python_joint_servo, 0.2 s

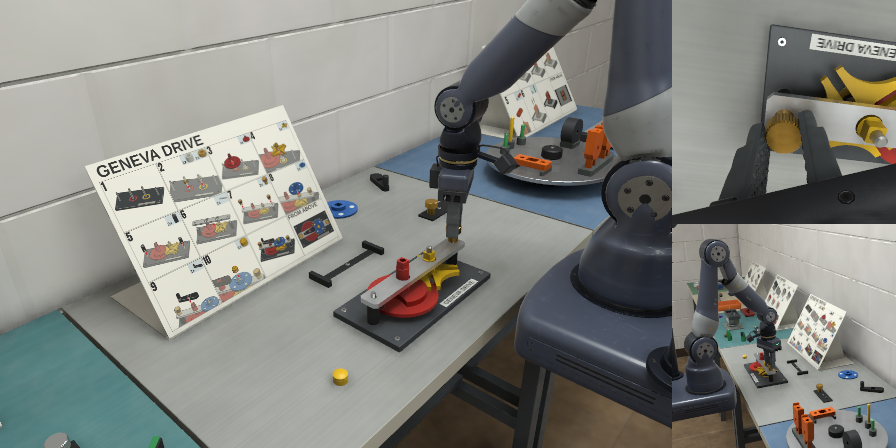R joints -9 19 120 0 41 164, 346 44 943, 0 0 -100, -41 91 0, 25. Torso joints 532. Base. Camera -114 807 1406, 63 -63 -46, -72 -69 -4
arm.servo_j([-0.153, 0.338, 2.092, 0.000, 0.712, 2.869])
arm.gripper.move(0.025)
torso.move(0.532)
base.move(0.000, 0.000, 0.000)

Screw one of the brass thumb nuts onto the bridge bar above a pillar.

arm.servo_j([-0.152, 0.336, 2.092, -0.001, 0.714, 2.870])
arm.gripper.move(0.000)
